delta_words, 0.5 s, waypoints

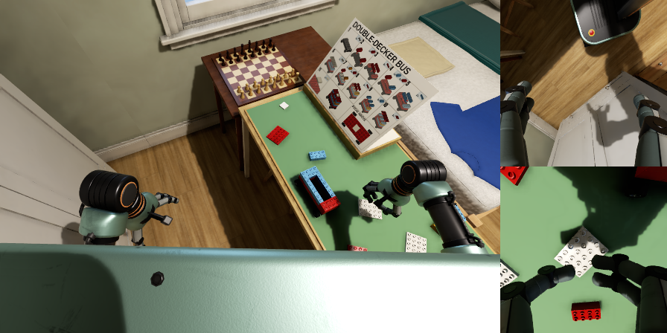R 425 741 247, 0 100 0, -57 -1 82, 18, tips 0 -18 130, 12 17 131, -12 17 130. L -253 619 153, 0 100 0, -38 0 -92, 126, tips 0 75 145, 12 -74 147, -12 -74 147. Base. Camera 817, 0 89 47, 100 0 0

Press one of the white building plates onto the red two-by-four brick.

R left 1 down 2 away 7 tipaway 0 open 1t500500499i500501500m500500500 L left 1 down 2 away 7 tipaway 0 B498500498
